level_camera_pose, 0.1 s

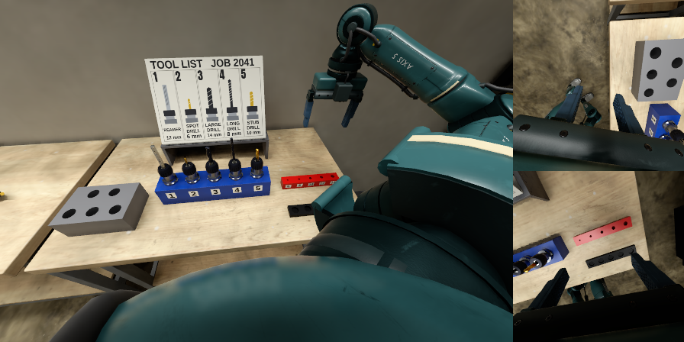R 195 249 436, 0 100 0, 100 0 -1, 100. L -502 279 102, 0 100 0, 17 0 99, 50. Base. Head -40 46. Camera 1331, 0 72 70, 100 0 0
R549562359500600500600500499100 L374570275500600500517500599050 B500500500 E500500

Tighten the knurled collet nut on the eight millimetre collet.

done
